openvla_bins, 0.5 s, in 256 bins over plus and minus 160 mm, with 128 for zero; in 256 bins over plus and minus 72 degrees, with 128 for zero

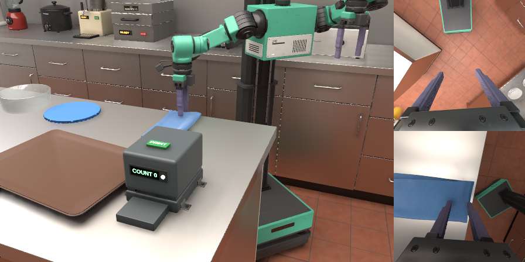R -49 -74 1287, 0 91 41, 34 -39 86, 38. L 518 -266 1231, 0 91 41, 92 -17 36, 80. Camera 486, 0 -91 -41

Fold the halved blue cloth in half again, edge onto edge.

129 135 131 128 129 128 121 128 128 128 128 128 128 255
